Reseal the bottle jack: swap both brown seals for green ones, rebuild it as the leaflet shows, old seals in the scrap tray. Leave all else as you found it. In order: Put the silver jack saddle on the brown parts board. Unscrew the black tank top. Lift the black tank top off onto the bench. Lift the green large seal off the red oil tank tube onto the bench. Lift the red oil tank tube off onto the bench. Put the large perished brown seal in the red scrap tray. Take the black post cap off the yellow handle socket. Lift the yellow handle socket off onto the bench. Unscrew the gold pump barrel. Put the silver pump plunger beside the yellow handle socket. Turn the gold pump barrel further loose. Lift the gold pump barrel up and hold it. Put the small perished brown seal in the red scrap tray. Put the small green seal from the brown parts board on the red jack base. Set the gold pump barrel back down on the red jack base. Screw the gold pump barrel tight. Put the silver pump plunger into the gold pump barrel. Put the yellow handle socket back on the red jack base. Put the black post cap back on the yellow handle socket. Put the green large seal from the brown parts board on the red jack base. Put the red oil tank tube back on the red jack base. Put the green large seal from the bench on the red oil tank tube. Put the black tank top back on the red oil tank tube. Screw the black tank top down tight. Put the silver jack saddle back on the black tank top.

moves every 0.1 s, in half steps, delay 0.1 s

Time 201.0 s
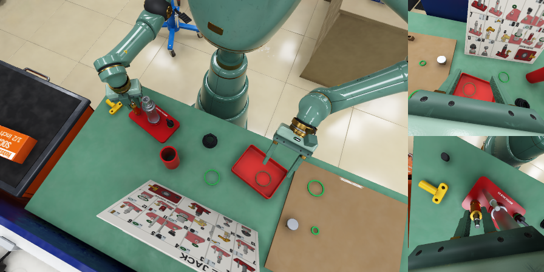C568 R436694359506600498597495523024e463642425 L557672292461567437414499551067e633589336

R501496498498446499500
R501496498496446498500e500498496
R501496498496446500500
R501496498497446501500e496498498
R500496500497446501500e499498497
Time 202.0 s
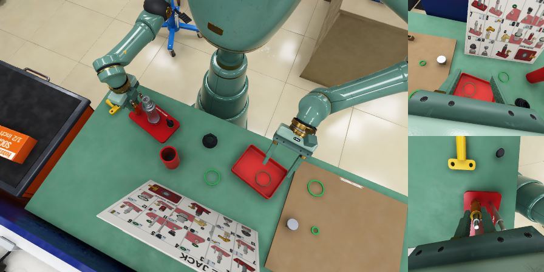C568 R435694358506600498535499594023e463642425 L557672292461567437414499551067e633589336

R502498501495446502500e506502500
R502498501495446502500
R502498501496446500500e501502503
R502498501494446500500e504502502
R502496501494448500500
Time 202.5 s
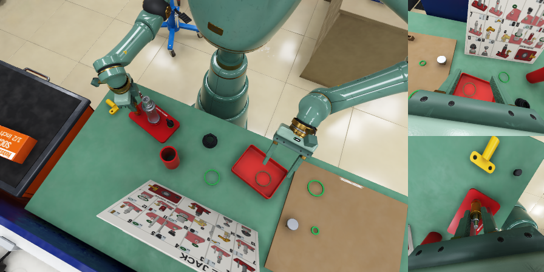C568 R435693358504600499487502599023e463642425 L557672292461567437414499551067e633589336

R502498501494458500500
R502498501496470498500e501502503
R502498501496484498500
R502498501496494498500
hold
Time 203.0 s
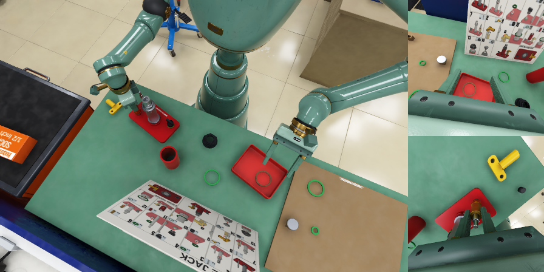C568 R435693357504600498455503589023e463642425 L557672292461567437414499551067e633589336

hold
R502498501496490498500
R501498503494476498500e504500502
R501498503494462498500
R501498503494452498500e498502504
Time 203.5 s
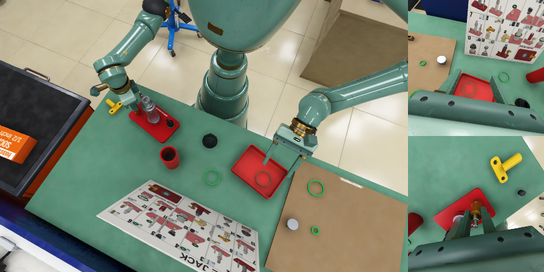C568 R435693357504600498448504585023e463642425 L557672292461567437414499551067e633589336

R501498503494448500500e501504503
R501496503494446500500e503502503
R501496503494446500500e506502502
R501496503494446498500
R501496503494446498500e497502503
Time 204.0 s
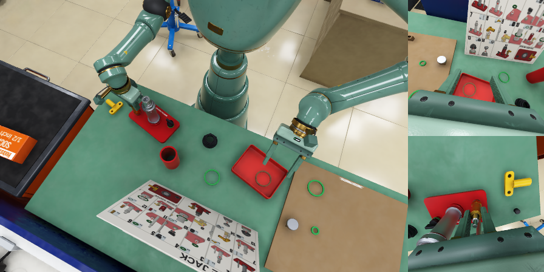C568 R435693357504600497415505553023e463642425 L557672292461567437414499551067e633589336

R501496503494446498500e500500500
R501496503494446498500
R501496503494446498500e502500501
R501498503496446498500
R501498503496446498500e498500499
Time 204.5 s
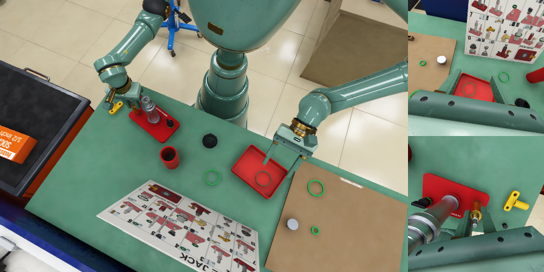C568 R436693357505600496400505507023e463642425 L557672292461567437414499551067e633589336

R501498503496444498500e497500501
R501498503496446498500e503500499
R499498502496446498500e501500498
R499498502496446498500
R499498502498446499500e496500500
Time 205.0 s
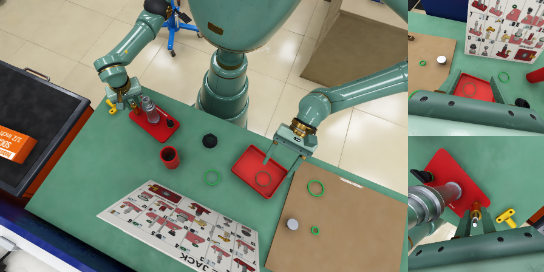C568 R437693357506600496409503459023e463642425 L557672292461567437414499551067e633589336

R499498502498446499500
R499496502497446501500e501498498
R499496502497446501500
R499496502497448501500e496498498
R499496502496448500500e501500498
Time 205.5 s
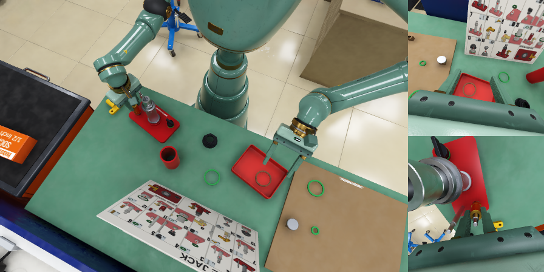C568 R437693357507600496439501420023e463642425 L557672292461567437414499551067e633589336

R499496502496458500500
R499496502497470501500
R499496502497484501500
hold
hold
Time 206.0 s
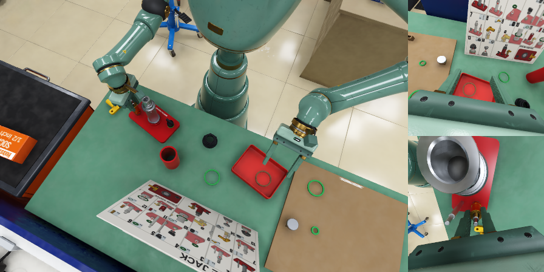C568 R437693357508600497468500405023e462642425 L557672292461567437414499551067e633589336

R499498502499500502500
R499500502
R499502502
hold
R499504502
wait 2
R499504502499500502514
R499504502499500502510
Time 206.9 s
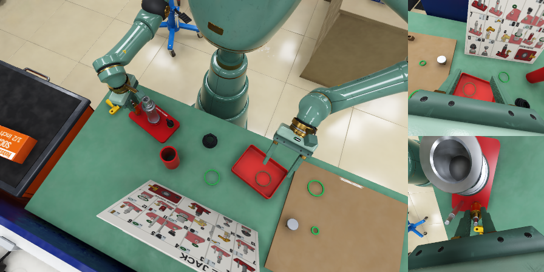C568 R437693357508600497469500405025e462642425 L558672292461567437414499551067e633589336

hold
R500498500
hold
hold
hold
R500500500501522498500
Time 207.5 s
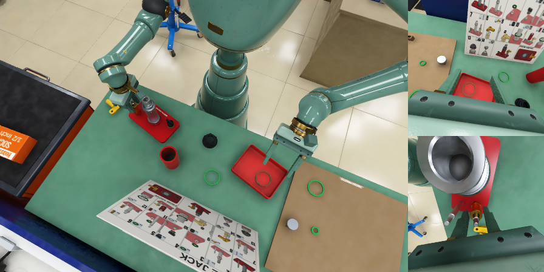C568 R437694357507600497469499405032e462642426 L557672292461567437414499551067e633589336

R502500501503546499500
R502498501505572498500
R502498501505590498500
R502500501505600498500
R502500501507602499500e522498490
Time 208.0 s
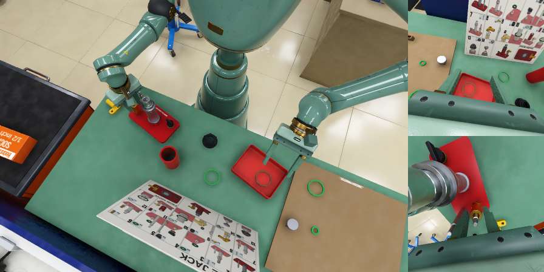C568 R437693357507600496423503436032e467642423 L557672292461567437414499551067e633589336

R500500500508602497500e506500496
R497500501507602499500e501500498
R499500502505604498500e503500499
R500498500505604498500e500500500
R500500500506602496500e498500499
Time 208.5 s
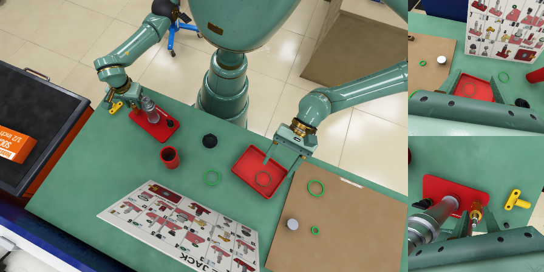C568 R436694357506600496403507525032e470642422 L557672292461567437414499551067e633589336

R500500500508602497500e499500497
R500500500508602497500e501498498
R500498500507602499500e500500500
R500498500505604498500e497500501
R500500500505604498500e500500500
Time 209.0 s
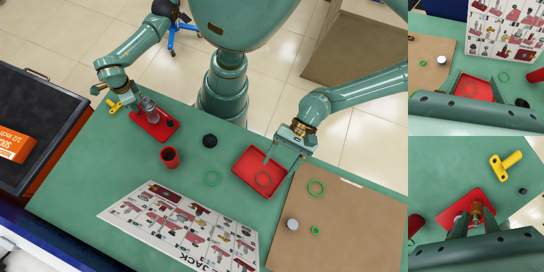C568 R435694358505600497462505592032e470642421 L557672292461567437414499551067e633589336

R500500500506602496500e501500498
R499500502508602497500e498500499
R499498502508604497500e495500502
R500498500508604497500e497500503
R502500501505602498500e499500502
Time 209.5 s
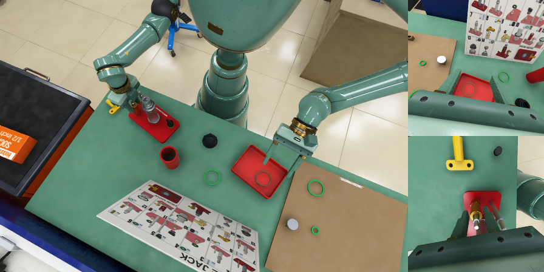C568 R435694359505600498552499585032e470642422 L557672292461567437414499551067e633589336

R500500500505602498500e502500501
R500500500506602496500e500500500
R500500500506602496500e498500499 L500500500
R500498500508604497500e500500500
R499498502508604497500e501500498
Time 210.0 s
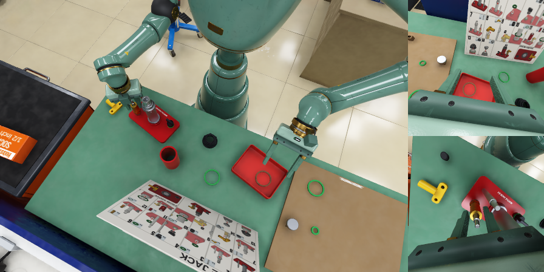C568 R436694359507600498599494509032e470642422 L557672292461567437414499551067e633589336

R500500500506602496500e500500500
R500500500505598498500e502500501
R499500502505582498500e502500501
R501500503505560498500
R501500503503532499500
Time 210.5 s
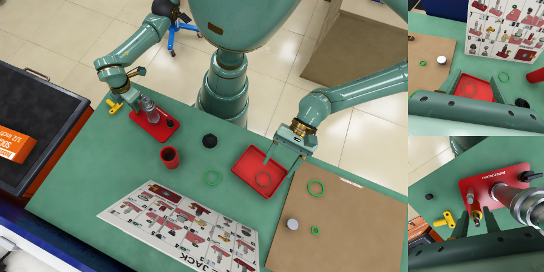C568 R437694359507600498573493432032e470642422 L557672292461567437414499551067e633589336

hold
hold
R500498500500500500500
R500498500500500500467
hold
hold
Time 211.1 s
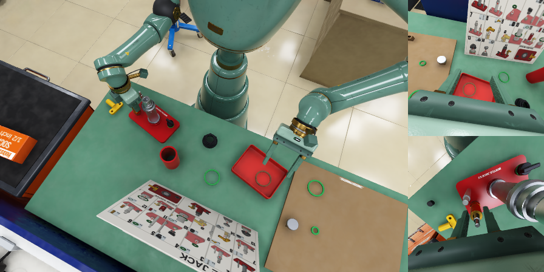C568 R437694359508600498566493426025e471641421 L557672292461567437414499551067e633589336

hold
hold
hold
R500500500498488499500e491502507
R498500499496474498500
R498500499496458498500
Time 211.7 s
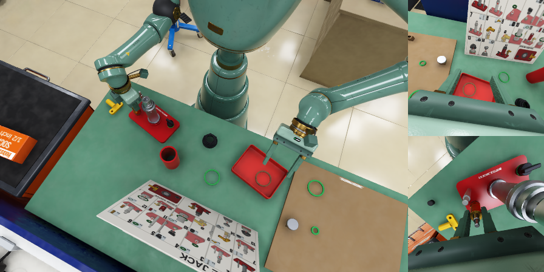C568 R437694359507600499569495428024e470642421 L558672292461567437414499551067e633589336

R498498499494446500500
R500498500494440500500e479506515
R500498500494440500500
R500498500494440498500
R500498500494440498500
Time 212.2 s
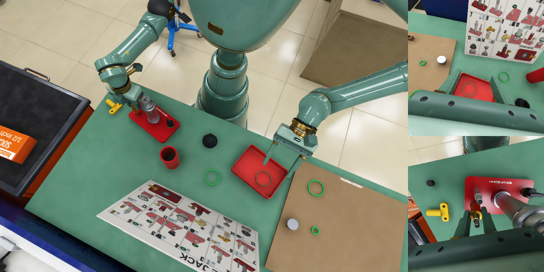C568 R437694359506600499594494466024e466642424 L557672292461567437414499551067e633589336

R500498500496440498500
R500498500496440498500e492498503
R500498500496440498500e502498496
R500498500496440500500
R500498500496440500500e501498498
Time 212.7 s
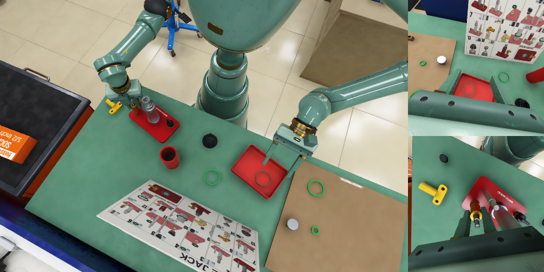C568 R436694359506600498598495520024e464642425 L557672292461567437414499551067e633589336

R500498500497440501500
R500498500497440501500e500498494
R500498500497440501500
R500496500497440501500e496500498
R500496500497440501500
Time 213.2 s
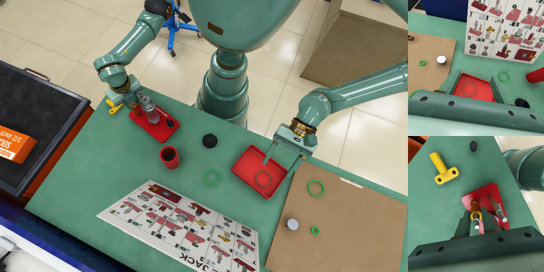C568 R435694359505600498573498568024e463642425 L557672292461567437414499551067e633589336

R500496500496442500500e501498498
R502496501496442500500
R502496501496440500500e503500497
R502496501495440502500
R503496499495440502500e505502498
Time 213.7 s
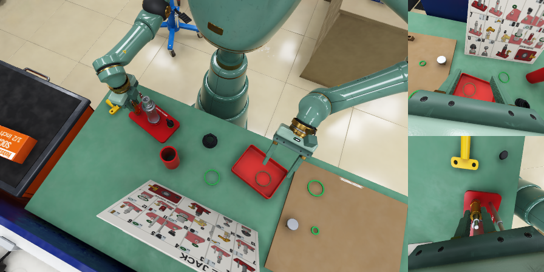C568 R435693358506600498527500596023e463642425 L557672292461567437414499551067e633589336

R503496499495442502500
R502496501496452500500
R500496500494466500500
R500496500494482500500
hold
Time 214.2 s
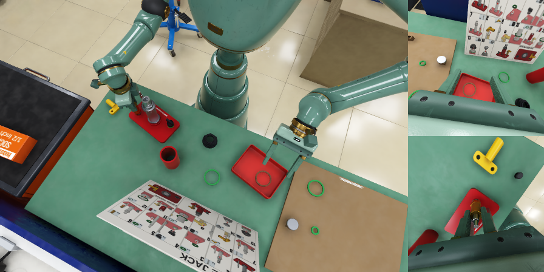C568 R435693358505600499482502598023e461642425 L557672292461567437414499551067e633589336

R500496500496498498500
hold
hold
R500496500496490498500e513502499
R500496500494474498500
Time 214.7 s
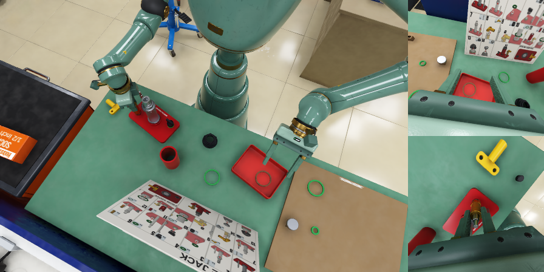C568 R435693358504600499479502598023e461642425 L557672292461567437414499551067e633589336

R502496501494458500500e506502502
R502496501492448499500e507502503
R502496501492442499500
R500496500492440499500e503504503
R500496500492440499500
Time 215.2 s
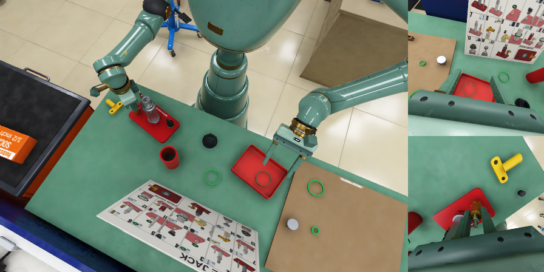C568 R435693357504600499444504583023e462642425 L557672292461567437414499551067e633589336

R500496500492440499500e506502502
R500494500492440499500
R500494500494440500500e498500504
R499494502494440498500e497502503
R499494502494442498500e502502501
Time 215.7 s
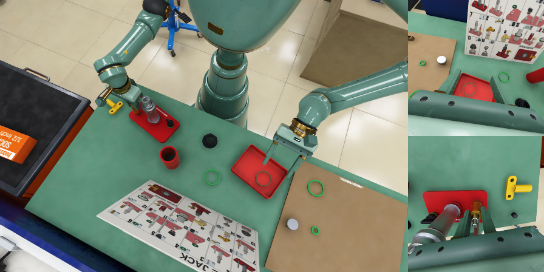C568 R436693357504600497409505542023e463642425 L557672292461567437414499551067e633589336

R500494500494442498500
R500494500494440500500e499500502
R500494500494440498500e502500501
R500494500494440498500e503500499
R499494502496440498500
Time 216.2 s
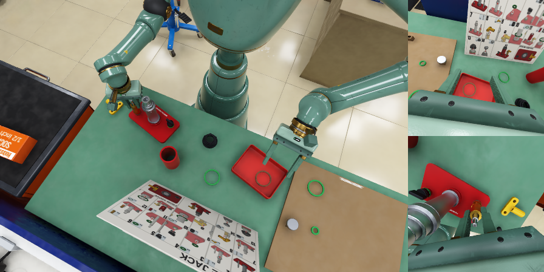C568 R436693357505600496401504489023e463642425 L557672292461567437414499551067e633589336

R500494500496440498500e498498499
R500494500496440498500
R500494500496440498500e496498500
R500494500496442498500e498498499
R500494500496442500500
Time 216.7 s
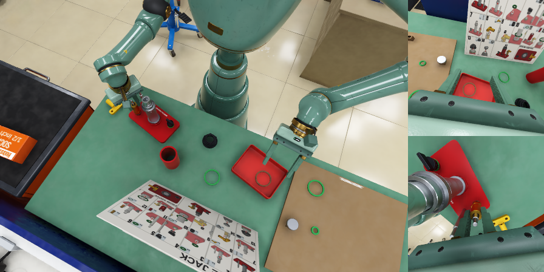C568 R437693357506600496421502438023e463642425 L557672292461567437414499551067e633589336

R500494500497440501500e499498497
R500494500497442501500
R500494500497452501500
R500494500497466501500
R500496500497482501500
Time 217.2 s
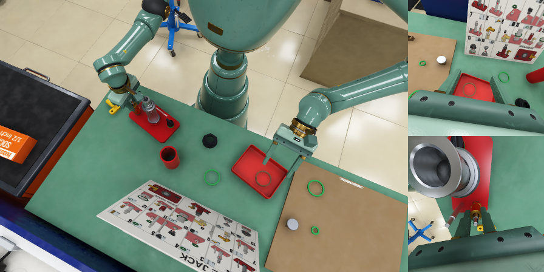C568 R437693357507600497461500408023e461642426 L557672292461567437414499551067e633589336

hold
R500496500498498499500
hold
hold
hold
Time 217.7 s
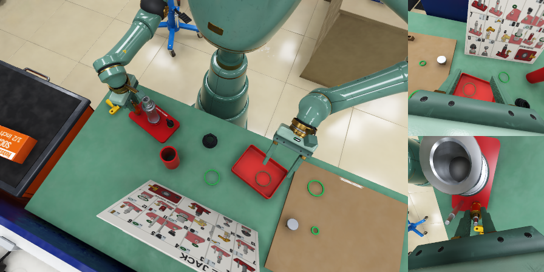C568 R437693357507600498469500405022e460642426 L557672292461567437414499551067e633589336

hold
R498498499
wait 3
R497498501498500499514
R497498501498500499510
hold
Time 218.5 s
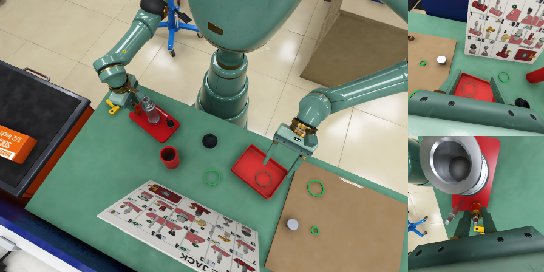C568 R437693357507600497469499405037e460642426 L557672292461567437414499551067e633589336

hold
R502500501
R502500501
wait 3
R500498500499504502500
R500496500501510503500
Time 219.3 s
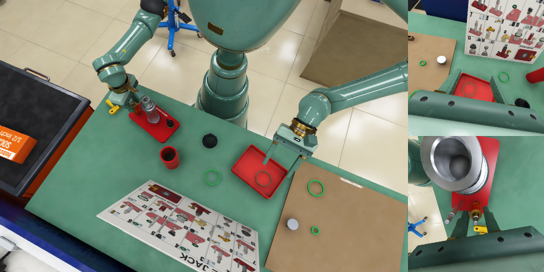C568 R437693357508600497469499405032e460642426 L557672292461567437414499551067e633589336

R500494500501514503500
R500492500501518503500
R500492500503520503500
R502492501503520503500
R501492503503520503500
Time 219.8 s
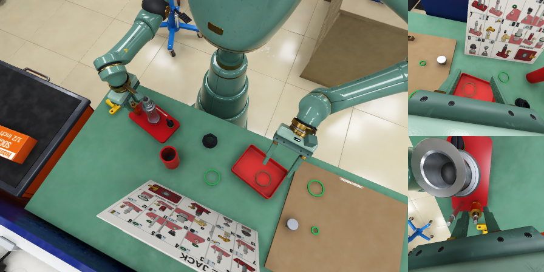C568 R437691357505600497457499410032e462642426 L557672292461567437414499551067e633589336

R499492502501520503500
R500492500501520503500
R500492500503518503500
R501494503503516503500
R499496502501512503500
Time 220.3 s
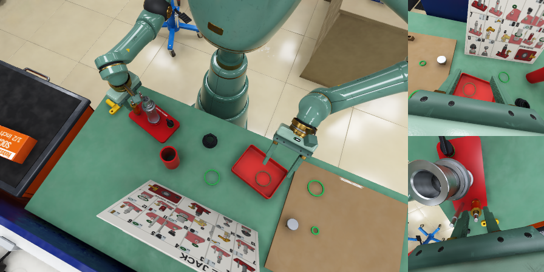C568 R437690357502600498441500419032e463642425 L557672292461567437414499551067e633589336

hold
hold
hold
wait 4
R499498502500500500491
hold
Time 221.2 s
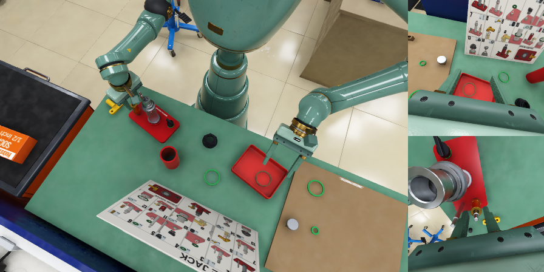C568 R437689357501600499437499422032e464642425 L557672292461567437414499551067e633589336

R500500500500500500491
R502500501500500500491
R502500501500500500491
R500500500500500500494
R500500500500500500495
